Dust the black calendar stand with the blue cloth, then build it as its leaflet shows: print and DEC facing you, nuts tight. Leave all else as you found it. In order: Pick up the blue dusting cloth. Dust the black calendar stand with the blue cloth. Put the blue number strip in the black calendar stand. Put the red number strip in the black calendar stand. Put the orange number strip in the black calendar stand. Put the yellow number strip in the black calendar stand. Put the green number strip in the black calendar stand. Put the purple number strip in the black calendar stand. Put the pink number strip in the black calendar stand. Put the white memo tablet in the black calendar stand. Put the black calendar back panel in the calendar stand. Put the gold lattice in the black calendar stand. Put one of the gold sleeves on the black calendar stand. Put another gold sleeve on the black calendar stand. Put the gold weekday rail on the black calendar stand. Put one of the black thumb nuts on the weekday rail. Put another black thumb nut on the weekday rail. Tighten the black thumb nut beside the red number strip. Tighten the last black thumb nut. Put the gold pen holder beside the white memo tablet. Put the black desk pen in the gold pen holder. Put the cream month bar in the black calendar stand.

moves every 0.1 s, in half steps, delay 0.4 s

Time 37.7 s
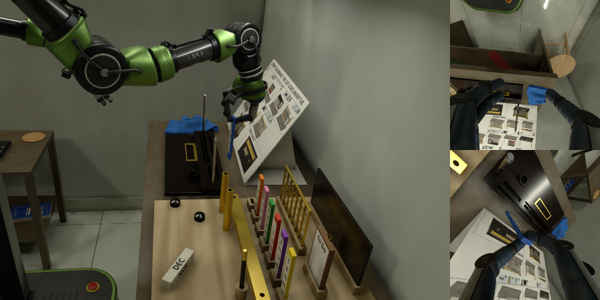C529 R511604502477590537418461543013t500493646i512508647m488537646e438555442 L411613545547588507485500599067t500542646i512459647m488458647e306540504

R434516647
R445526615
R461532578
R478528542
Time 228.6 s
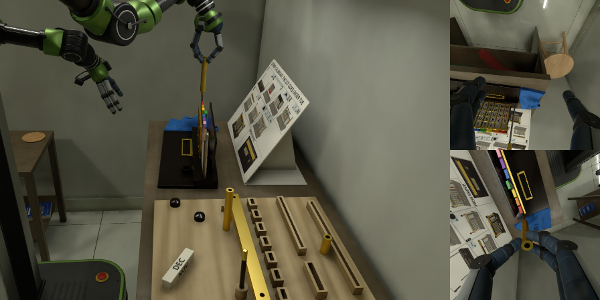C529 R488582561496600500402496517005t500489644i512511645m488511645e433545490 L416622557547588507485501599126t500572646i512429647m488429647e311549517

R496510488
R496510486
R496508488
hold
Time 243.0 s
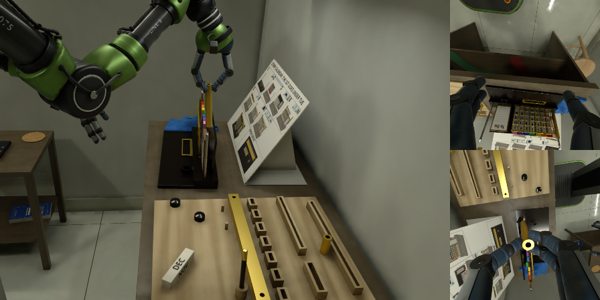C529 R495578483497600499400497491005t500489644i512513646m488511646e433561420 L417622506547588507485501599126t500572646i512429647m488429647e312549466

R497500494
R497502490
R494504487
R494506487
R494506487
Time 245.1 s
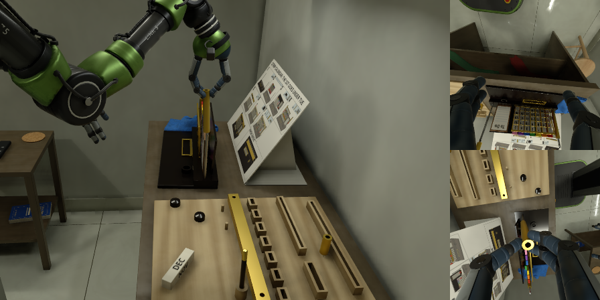C529 R494581481497600500400497491005t500489644i512513646m488510646e432563418 L417622506547588507485501599126t500572646i512429647m488429647e312549465

hold
R500502502501500504500
R503504506499500506500
R507506507499500510500
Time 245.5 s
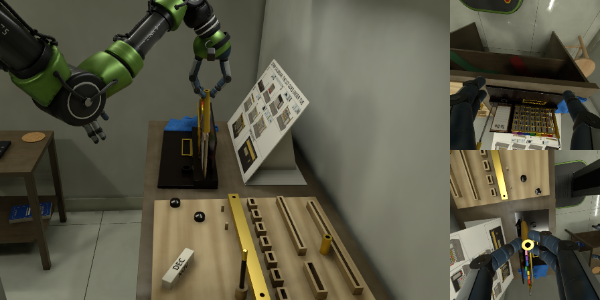C529 R494581480497600500400497491005t500489644i512513646m488510645e432564417 L417622506547588507485501599126t500572646i512429647m488429647e312549465

R507506509499500510500i500483492
R500500498500500500500
hold
hold
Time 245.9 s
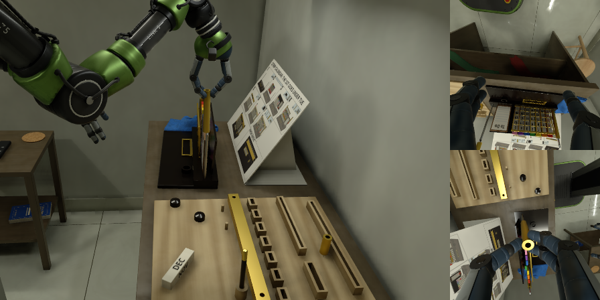C529 R494581481495600499401495491005t500489644i512513646m488510645e433563418 L417622506547588507485501599126t500572646i512429647m488429647e312549465

hold
hold
R497500496
hold
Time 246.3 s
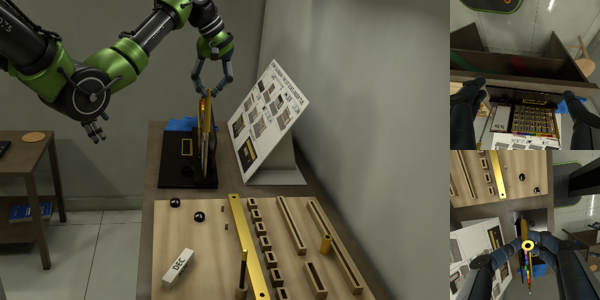C529 R495581482494600499401494490005t500489644i512512645m488510645e434562419 L417623506547588507485501599126t500572646i512429647m488429647e312549465

R499492496
R500482498
R501478506t500512495i500487494m500490496
R500482514t500510496i500488495m500492497
R500490516
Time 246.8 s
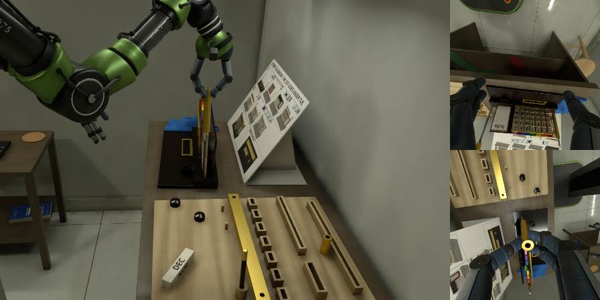C529 R495581481494600499401494490005t500489644i512512645m488510645e433562419 L417622506547588507485501599126t500572646i512429647m488429647e312549465

R499494510t500511496
hold
hold
hold
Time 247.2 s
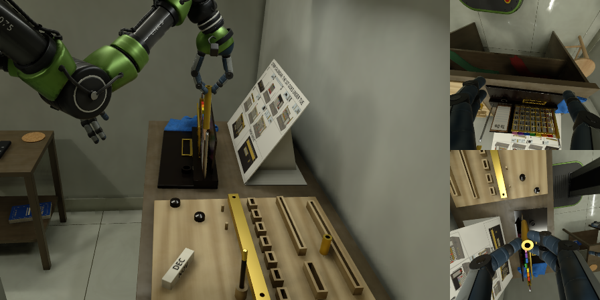C529 R495579483494600499401494491006t500488644i512512645m488510646e434561420 L417622506547588507485501599126t500572646i512429647m488429647e312549465

hold
hold
R499500496
R501502492
R502502488
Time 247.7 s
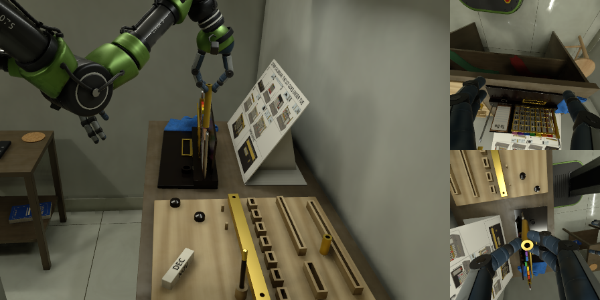C529 R495578484494600499401494491006t500488645i512512645m488510646e434560421 L417622506547588507485501599126t500572646i512429647m488429647e312549465

R502504486
R504504485
R504504487
R503504490
hold
R499504496
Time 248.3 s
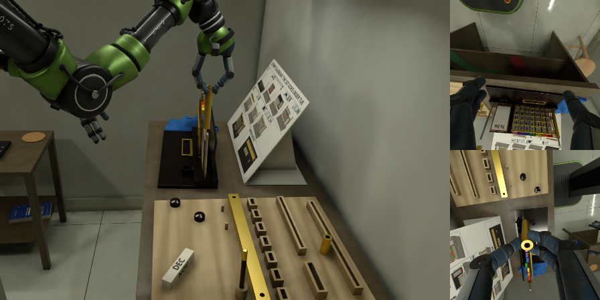C529 R495579482494600499401494490006t500488645i512512645m488510646e434561420 L417622506547588507485501599126t500572646i512429647m488429647e312549465

R498504498
R498504498
R498504498
hold
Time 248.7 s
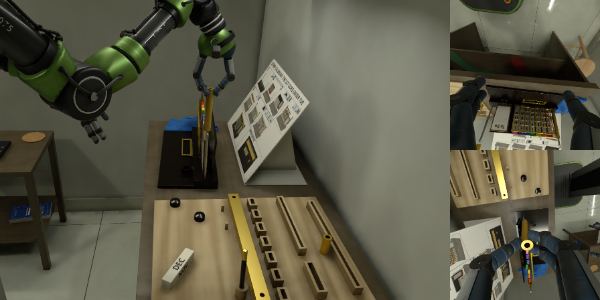C529 R496580481494600499401494490006t500488645i512512645m488510646e434561419 L417622506547588507485501599126t500572646i512429647m488429647e312549465

R495502497
R497500494
R499500494
R503500495
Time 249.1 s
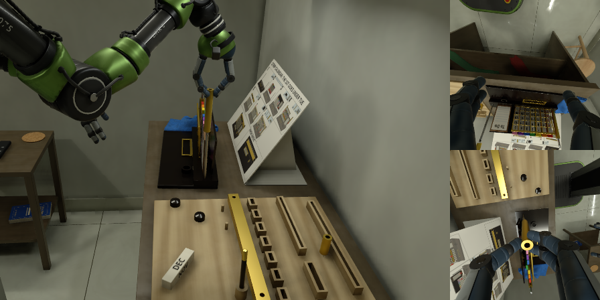C529 R496580481494600499401494490006t500488645i512512645m488510646e434562419 L417622506547588507485501599126t500572646i512429647m488429647e312549465

R504500499
R502500502
R497500505
R494500501
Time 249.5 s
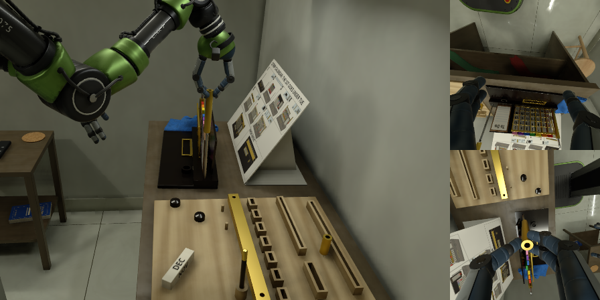C529 R496581481495600499401494490006t500488645i512512645m488510646e434562419 L417622506547588507485501599126t500572646i512429647m488429647e312549465

R494500497
R497500490502500498500
R498500486504500497500
R497502482506500497500
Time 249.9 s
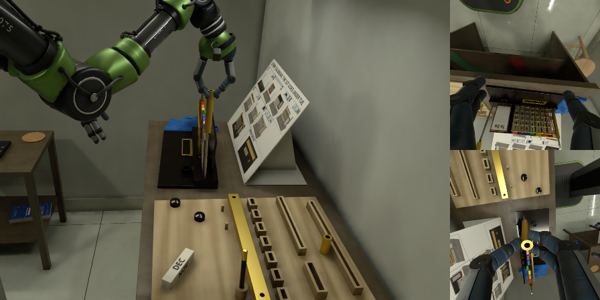C529 R496581482494600499401494491006t500488645i512512645m488510646e434562419 L417622506547588507485501599126t500572646i512429647m488429647e312549465

R497502482506500497500t500512495i500489496
R496502482
R496504488
R497506492
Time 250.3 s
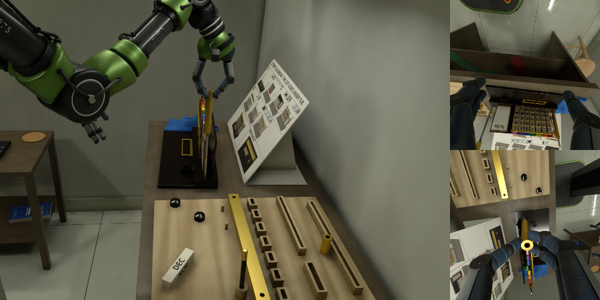C529 R496581481495600500401495490006t500488645i512512645m488510646e433562418 L417622506547588507485501599126t500572646i512429647m488429647e312549465

R499506496
R498506498
R498508502
R497510505
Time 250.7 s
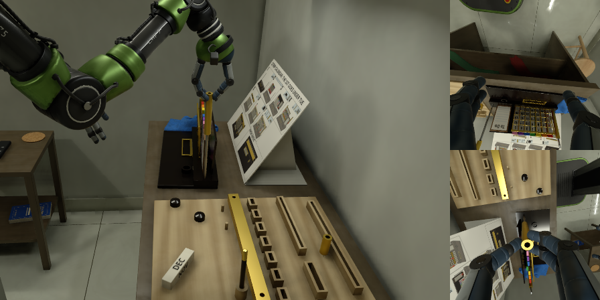C529 R496582479496600502401497490006t500488645i512512646m488510646e432564416 L417622506547588507485501599126t500572646i512429647m488429647e312549465

R497510506
R497510506
R499508506
Rt500511496m500492497
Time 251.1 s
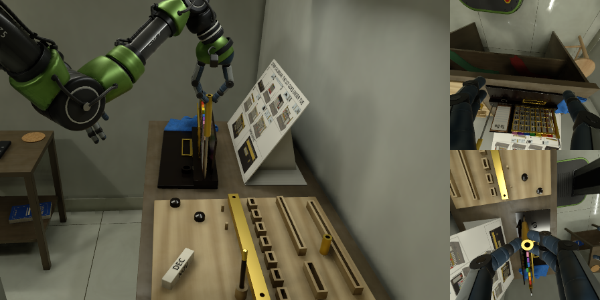C529 R496583479496600502401496490006t500488645i512512646m488510646e432565415 L417622506547588507485501599126t500572646i512429647m488429647e312549465

hold
hold
hold
R498524498t500510496i500490496m500493497
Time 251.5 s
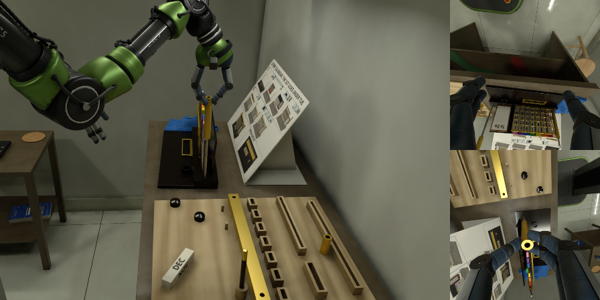C529 R495585480496600502401496490006t500488645i512512646m488511646e432565416 L417622506547588507485501599126t500572646i512429647m488429647e312549465

R498552498
R497582496t500509496i500491496
R497596496
R497604496502500498500
R498604498
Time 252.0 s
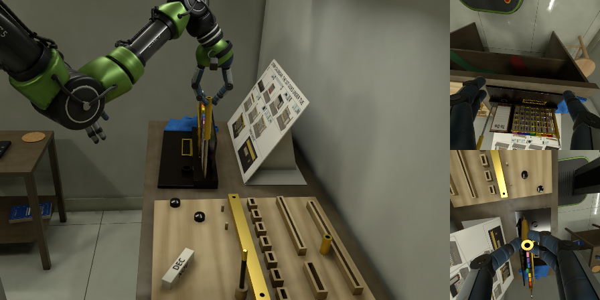C529 R496586481496600502401497490006t500488645i512512646m488511646e432565416 L417622506547588507485501599126t500572646i512429647m488429647e312549465

R498596498
R498582498t500510496i500490496m500492497
R498562498t500513494i500488495m500491496
R498544498t500512495i500490496m500492497
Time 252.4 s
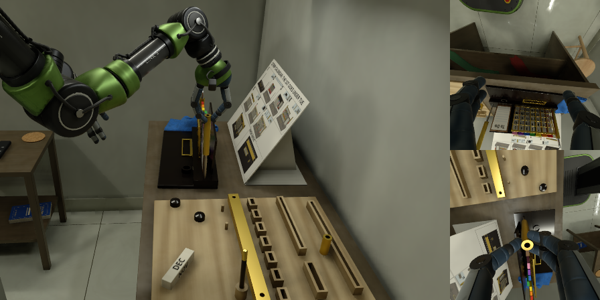C529 R496600480496600502401496490006t500488645i512512646m488511646e429567412 L417622506547588507485501599126t500572646i512429647m488429647e312549465

R498524498t500511496
Rt500513494i500488495m500491496
Rt500511496i500490496m500492497
R498500498t500511495
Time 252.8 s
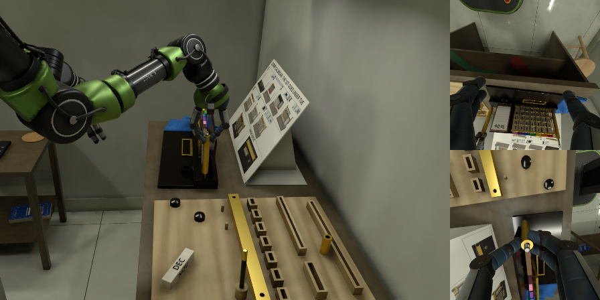C529 R496614480497600502400497490006t500488645i512512646m488510646e427569410 L417622506547588507485501599126t500572646i512429647m488429647e312549465

hold
hold
Rt500506498i500495498m500496499 Lt500492500i500508500m500509500
Rt500500501i500499500m500499500 Lt500488500i500512500m500512500
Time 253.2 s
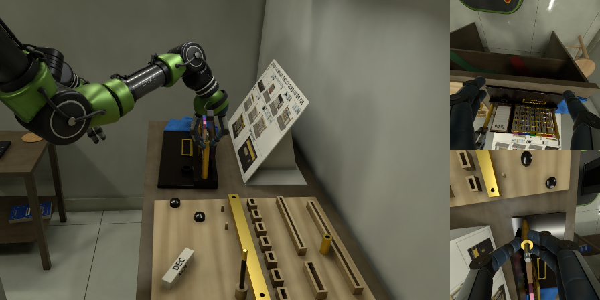C529 R495617480497600502400497490006t500488645i512512646m488510646e427570410 L417622506547588507485501599126t500572646i512429647m488429647e312549465

Rt500498500i500502500m500501500 Lt500489500i500511500m500512500
Rt500497500i500503500m500503500 Lt500489500i500511500m500511500
Rt500497499i500504500m500504500 Lt500489500i500511500m500512500
Rt500492500i500509500m500510500 Lt500489500i500511500m500512500
Rt500484500i500516500m500517500 Lt500489500i500511500m500512500
Rt500477500i500523500m500523500 Lt500490500i500510500m500505500
